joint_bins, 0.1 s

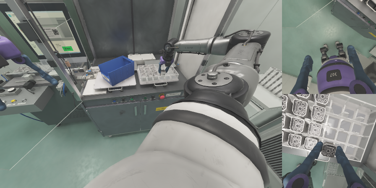R joints 69 103 -83 92 -95 64 -142, 340 -701 77, 18 -18 -97, -71 -71 0, 37. L joints 110 4 -83 79 -72 101 -102, 444 -38 307, 0 0 -100, 0 -100 0, 100. Torso joints 227. Camera 88 -65 488, 42 -56 -71, -81 -59 0

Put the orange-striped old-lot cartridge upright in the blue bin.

129 129 135 128 129 136 126 70 128 128 128 128 128 128 128 255 128
